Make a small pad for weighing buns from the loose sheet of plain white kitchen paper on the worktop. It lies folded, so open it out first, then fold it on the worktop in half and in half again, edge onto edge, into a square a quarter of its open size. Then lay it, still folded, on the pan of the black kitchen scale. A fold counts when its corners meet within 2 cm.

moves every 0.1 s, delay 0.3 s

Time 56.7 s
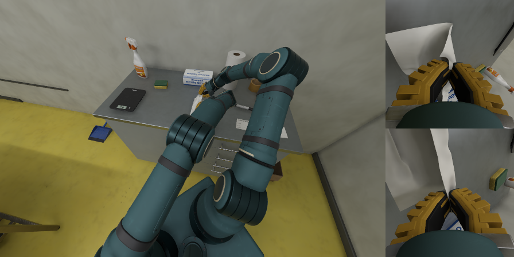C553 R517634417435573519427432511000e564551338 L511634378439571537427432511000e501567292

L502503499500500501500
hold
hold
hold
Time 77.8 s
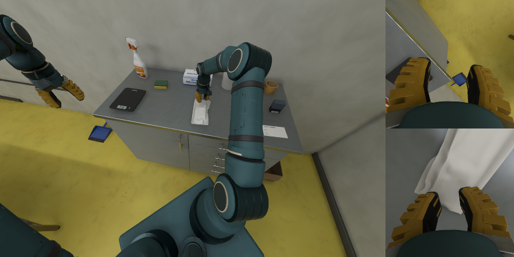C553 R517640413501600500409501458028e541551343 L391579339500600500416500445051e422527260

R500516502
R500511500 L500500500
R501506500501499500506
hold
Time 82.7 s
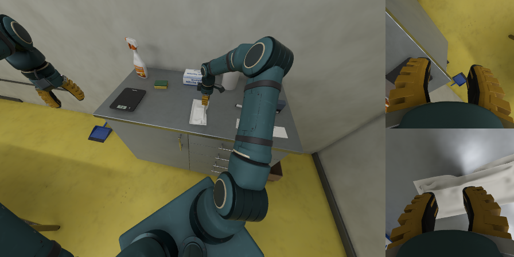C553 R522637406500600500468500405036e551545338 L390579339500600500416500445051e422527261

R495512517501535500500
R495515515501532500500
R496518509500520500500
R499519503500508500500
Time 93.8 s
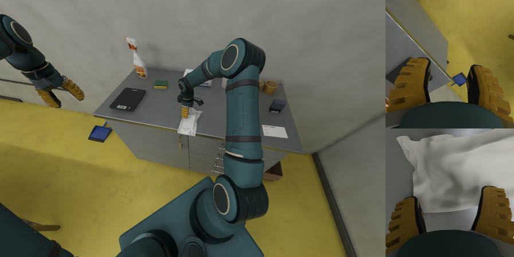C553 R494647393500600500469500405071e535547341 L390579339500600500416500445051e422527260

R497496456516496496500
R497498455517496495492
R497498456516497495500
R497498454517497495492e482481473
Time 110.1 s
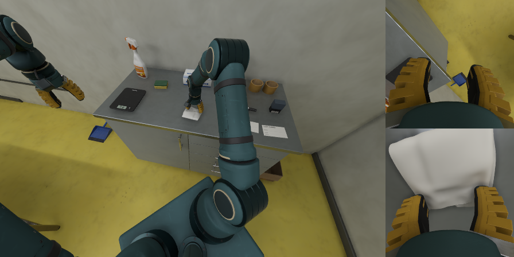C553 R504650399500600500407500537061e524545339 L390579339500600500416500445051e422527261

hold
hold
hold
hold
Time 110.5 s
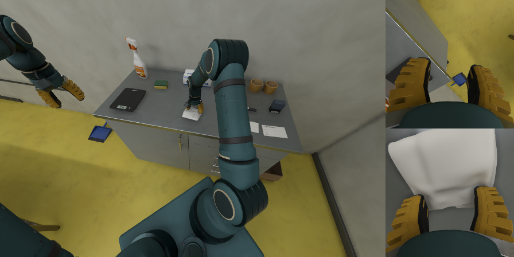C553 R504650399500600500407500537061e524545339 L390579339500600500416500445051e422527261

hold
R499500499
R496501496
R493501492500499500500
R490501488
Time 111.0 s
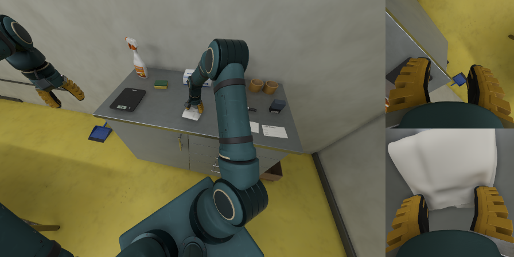C553 R504650399500600500407500537061e524545339 L390579339500600500416500445051e422527261

R489501486500498500500
R487501485
R486501484500498500500
R485501483
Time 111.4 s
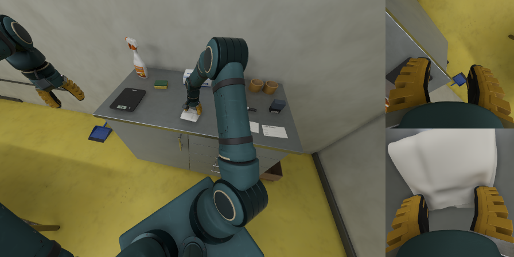C553 R501650395500600500407500536061e523544338 L390579339500600500416500445051e422527261

R485501483499498500500
R485501483
R485501482500498500500
R486501483
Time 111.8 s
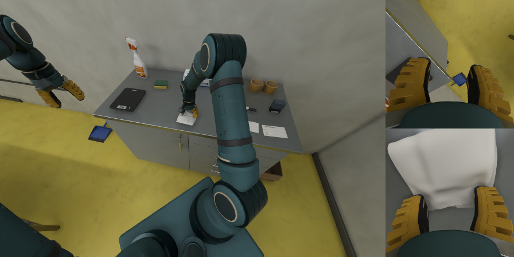C553 R495650389500600501406500534061e520541335 L391579339500600500416500445051e422527261

R486501484500498500500
R487501485
R488501486500498500500
R490501488
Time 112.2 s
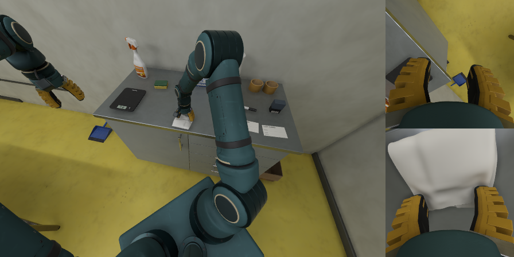C553 R489650381500600500405500531061e517538332 L390579339500600500416500445051e422527261

R492501491
R495501495
hold
hold
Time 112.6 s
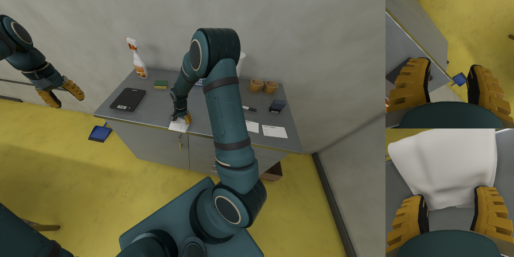C553 R485650376500600501404500529061e514537330 L390579339500600500416500445051e422527261

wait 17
R500494500500500500503
R500486500500499499500
R499478497501493497500
R498475493503487494500
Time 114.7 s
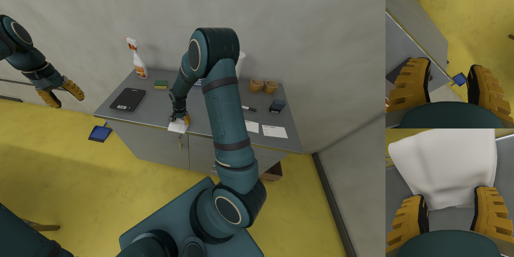C553 R484650375500600500404500529061e513536329 L390579339500600500416500445051e422527261

R497482488506479490497
R495492484507473488494
R495498482508470486500
R495499483508470486500
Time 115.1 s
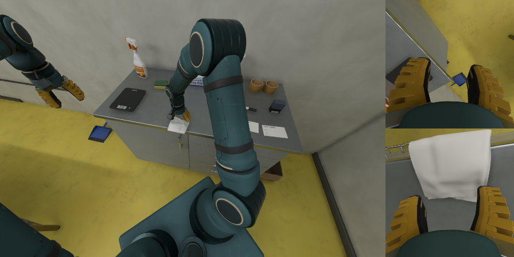C553 R483641373506600504401505516066e514532324 L390579339500600500416500445051e422527261

R495499482508469486500
R495499482508470486495
R495499482508470486500
R495499483508470486496
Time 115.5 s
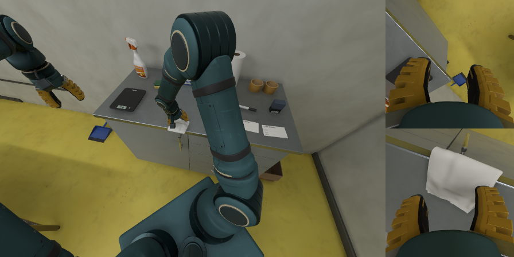C553 R481640366519596521406525475061e506527315 L391579339500600500416500445051e422527261

R495499483508469486500
R495499482508469486496e472499464
R495499482508470486500e472502462
R495499483508471487500e473504461
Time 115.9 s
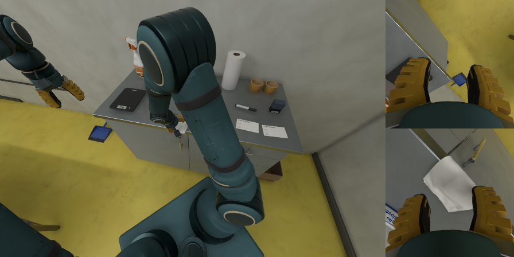C553 R479639358524587542433546442057e496525303 L390579339500600500416500445051e422527261

R496500486507476489500
R497500489505482492500
R498500495503490496500
hold
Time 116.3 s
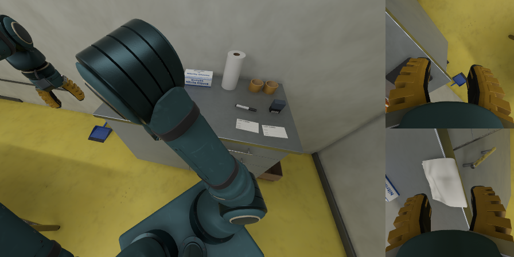C553 R477639351517577561472563428055e485525288 L391579339500600500416500445051e422527261

hold
hold
R501508505
R503516511
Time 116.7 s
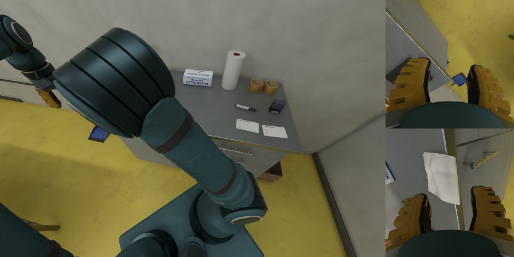C553 R477639349514574566484567428055e482526283 L390579339500600500416500445051e422527261

R503521514
R503520513
R503519512
R503517512
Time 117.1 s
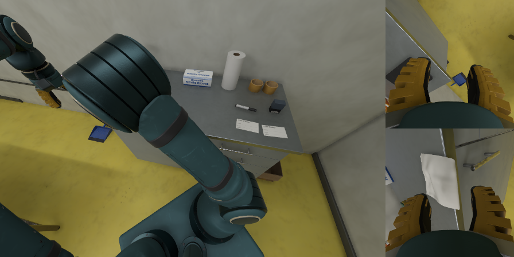C553 R477643352514574566484567428055e480528286 L390579339500600500416500445051e422527261

R502511508
hold
hold
R500500499500500500460
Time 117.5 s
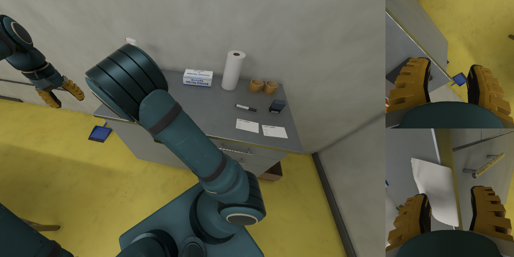C553 R479651357514574566484567428055e476535296 L390579339500600500416500445051e422527260

R500500500500500499460
R500500500500500500460
R500500500500500500460e498501497
R500500500500500500468
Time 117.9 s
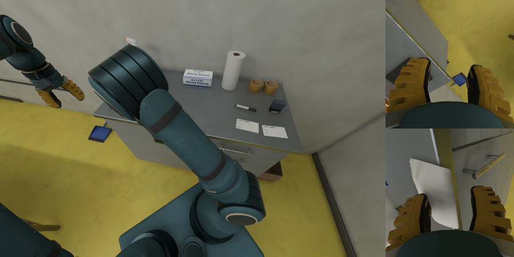C553 R479651357514574566484567428055e476535297 L390579339500600500416500445051e422527261

hold
hold
hold
hold
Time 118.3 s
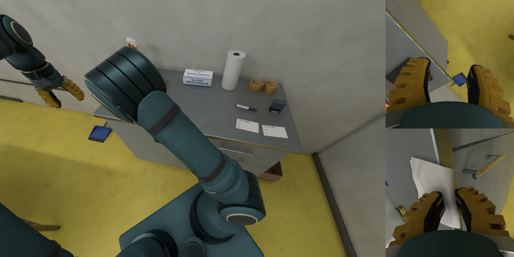C553 R478651357514574566484567428011e476535296 L391579339500600500416500445051e422527261

hold
hold
hold
hold
hold
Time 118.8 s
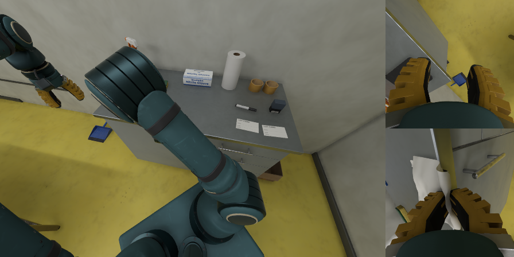C553 R478651357514574566484567428001e476535296 L390579339500600500416500445051e422527261

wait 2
R501491501504500499500
R501481503508500498500
R500472503512500497500
R500467504515500497500e497492475
R498464506517499497500e497493474
R494464509516498497500e499495478
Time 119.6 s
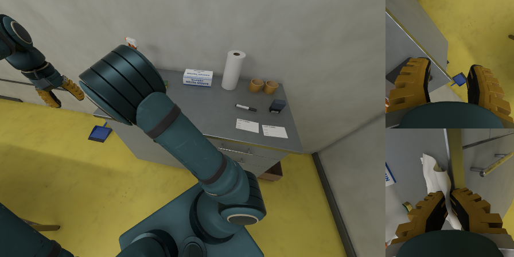C553 R479646358515569571486573433001e476534294 L390579339500600500416500445051e422527261

R483469516512495497500e502496486
R472475522508491499500e502497496
R465481526505488500500e502499504
R462485527502487500500e502500508
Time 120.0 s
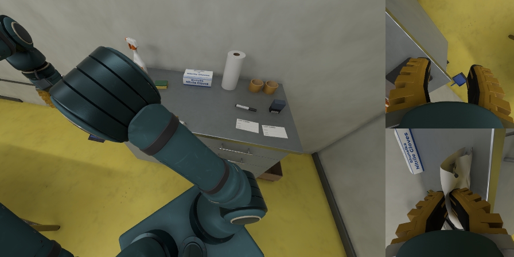C553 R477631361516551585490586450001e476531284 L390579339500600500416500445051e422527261

R461489528501487500500e501503513
R460491530502486501500e500505517
R460495531502486501500
R460499532501486500500
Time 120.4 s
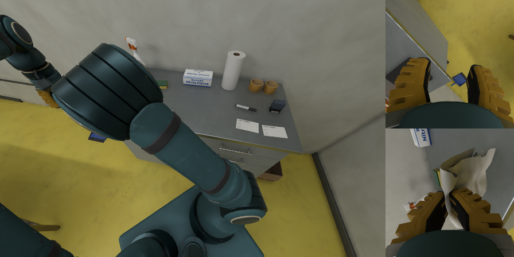C553 R462623372501546589499589454001e477530284 L390579339500600500416500445051e422527261

R460501533501486500500
R461502532501486501500e499515529
R460502533501485501500e499517531
R460503532501485501500e501518532
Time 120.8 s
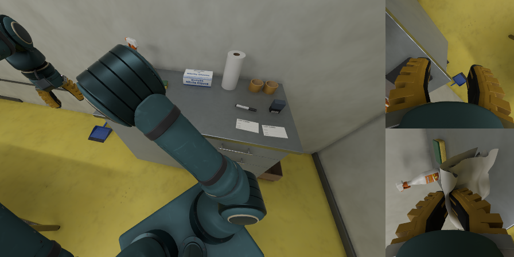C553 R445622385484544589507590457001e476534293 L391579339500600500416500445051e422527261

R460503533501486501500
R460504533501486501500
R461503532501486501500e516523544
R459503533501485501500e521529550
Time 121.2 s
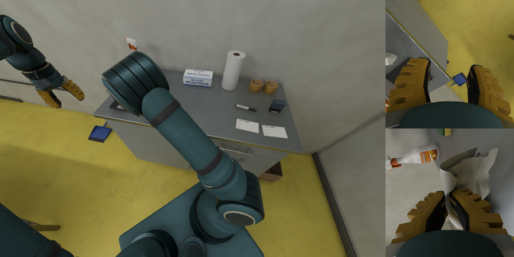C553 R428622399465542584515591461001e475540305 L390579339500600500416500445051e422527261

R461502534501485501500e521535549
R461502532501486501500e517541543
R463501531502487501500e513547538
R465501529502487501500e507554531
